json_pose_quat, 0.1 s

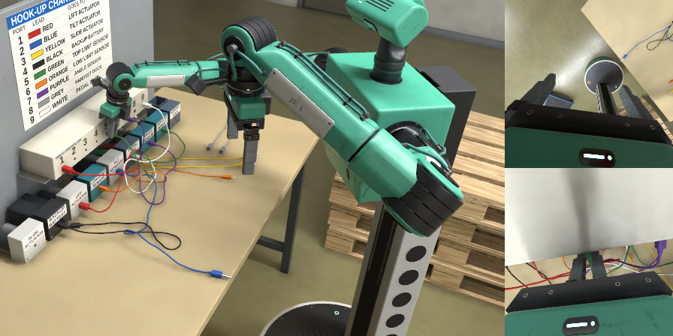R 708 -480 982, 16 -10 -98, -60 -80 -1, 11. L 505 318 1404, 0 0 -100, 0 -100 0, 110. Base. Camera 752 1182 1968, -25 -79 -56, -96 25 8
{"right": {"position": [0.708, -0.480, 0.982], "rotation": [0.024, 0.944, -0.314, 0.094], "gripper": 0.011}, "left": {"position": [0.505, 0.318, 1.404], "rotation": [0.000, 1.000, 0.000, -0.001], "gripper": 0.110}, "base": [0.000, 0.000, 0.000]}

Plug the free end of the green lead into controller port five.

{"right": {"position": [0.707, -0.480, 0.982], "rotation": [0.025, 0.944, -0.315, 0.093], "gripper": 0.025}, "left": {"rotation": [0.001, 1.000, 0.000, -0.001]}}
